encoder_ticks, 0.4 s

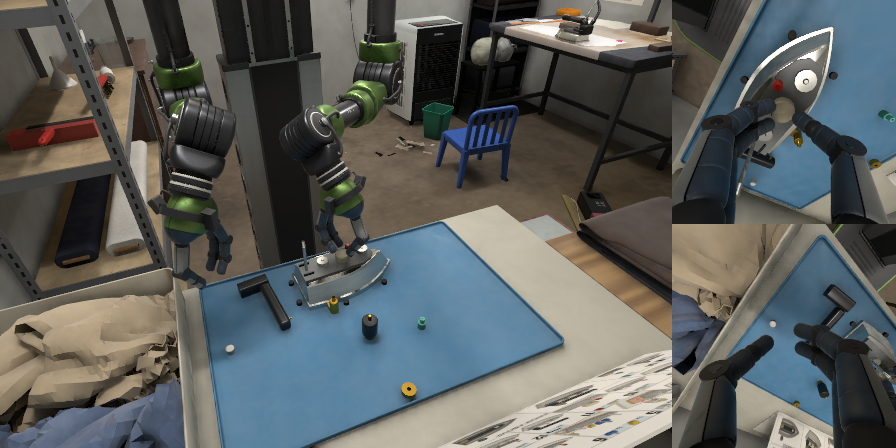R joints -3 -12 120 -29 -80 -135, 427 -259 963, 0 -1 -100, -71 71 -1, 22, tips 0 -20 146, 12 19 147, -12 19 147. L joints -47 -5 102 -39 -89 -102, 379 0 897, 0 0 -100, 84 54 0, 18, tips 0 18 145, 12 -17 147, -12 -17 147. Torso joints 749. Base. Camera 975 -220 1419, -76 26 -59, 36 93 -4
2015,1911,3415,1713,1138,516,22,0,-20,146,12,19,147,-12,19,147,1509,1994,3210,1601,1034,885,18,0,18,145,12,-17,147,-12,-17,147,749,0,0,2048

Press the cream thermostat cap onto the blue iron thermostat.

2015,1913,3413,1713,1137,516,22,0,-20,146,12,19,147,-12,18,147,1510,1994,3200,1601,1042,890,0,0,10,145,12,-14,147,-12,-10,147,749,0,0,2048
